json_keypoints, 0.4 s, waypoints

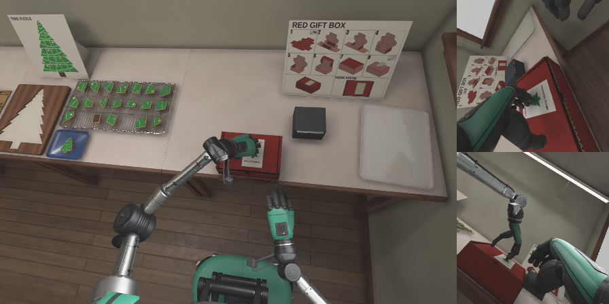R 437 -110 944, 80 19 -58, 56 13 82, 22, tips 15 28 124, 20 65 125, 4 65 125, -12 65 121, -28 67 109. L 604 4 906, 28 23 -93, -34 93 13, 69, tips 15 -5 124, 20 -89 125, 4 -89 125, -12 -90 122, -28 -91 109. Base. Camera 267 -93 1764, 36 16 -92, 13 -98 -12
{"right": {"points": [341.3, -132.6, 1013.3, 425.0, -113.0, 927.0, 448.7, -107.5, 961.6], "thumb": [15.3, 27.8, 124.3], "index": [20.5, 65.4, 125.3], "middle": [4.3, 64.9, 125.2], "ring": [-12.4, 65.4, 121.4], "little": [-27.6, 67.4, 109.2]}, "left": {"points": [569.9, -24.2, 1017.2, 588.4, 45.3, 911.3, 619.2, -37.7, 899.8], "thumb": [14.7, -4.7, 124.1], "index": [20.2, -88.8, 125.0], "middle": [3.9, -89.3, 125.2], "ring": [-12.5, -89.7, 121.6], "little": [-28.2, -91.2, 108.6]}, "base": [0.0, 0.0, 0.000]}

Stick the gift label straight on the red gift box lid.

{"right": {"points": [342.6, -132.5, 1012.7, 426.3, -113.1, 926.4, 449.9, -107.6, 960.7], "thumb": [15.6, 28.6, 124.3], "middle": [4.4, 64.9, 125.2], "ring": [-12.3, 64.9, 121.2], "little": [-27.5, 66.9, 109.1]}, "left": {"points": [570.6, -24.7, 1016.0, 588.1, 46.5, 910.9, 619.1, -36.9, 898.0], "thumb": [14.7, -4.6, 124.1], "index": [22.1, -89.5, 126.1], "middle": [3.9, -89.5, 125.2], "ring": [-12.4, -89.8, 121.6], "little": [-28.0, -91.2, 108.8]}}
